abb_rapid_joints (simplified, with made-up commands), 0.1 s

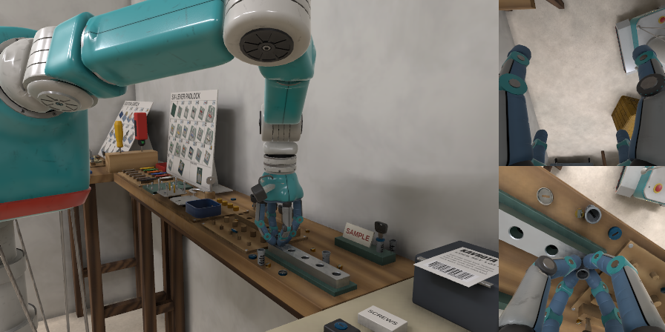R joints 69 96 -90 121 88 -60 -19, 347 -436 30, 1 1 -100, 52 85 2, 10, tips 0 -10 123, 11 0 123, 0 13 124, -12 0 123. L joints 70 126 -63 123 -64 86 -49, 269 502 238, 0 0 -100, 42 -91 0, 126, tips 0 73 123, 73 0 123, 0 -73 123, -73 0 123. Torso joints 405. Base. Camera -240 -864 294, 75 64 -18, 65 -76 0
T_ROB_R: MoveAbsJ [68.5,96.3,-89.7,120.7,88.1,-60.4,-19.4], v10, fine, tool0;
T_ROB_R: g_MoveTo 10.1;
T_ROB_R: Set_thumb [0.0,-10.4,123.4];
T_ROB_R: Set_index [11.4,0.0,123.2];
T_ROB_R: Set_middle [0.0,13.1,123.5];
T_ROB_R: Set_ring [-12.0,0.0,123.3];
T_ROB_L: MoveAbsJ [70.1,126.1,-63.0,123.1,-64.5,86.5,-48.6], v10, fine, tool0;
T_ROB_L: g_MoveTo 126.1;
T_ROB_L: Set_thumb [0.0,72.6,123.2];
T_ROB_L: Set_index [72.7,0.0,123.3];
T_ROB_L: Set_middle [0.0,-72.8,123.1];
T_ROB_L: Set_ring [-72.8,0.0,123.1];
Set_torso [404.8];
Set_base [0.0,0.0,0.0];

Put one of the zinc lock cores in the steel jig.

T_ROB_R: g_MoveTo 16.9;
T_ROB_R: Set_thumb [0.0,-15.9,123.3];
T_ROB_R: Set_index [15.8,0.0,123.2];
T_ROB_R: Set_middle [0.0,17.0,123.5];
T_ROB_R: Set_ring [-16.5,0.0,123.3];
T_ROB_L: Set_thumb [0.0,72.7,123.1];
T_ROB_L: Set_index [72.4,0.0,122.7];
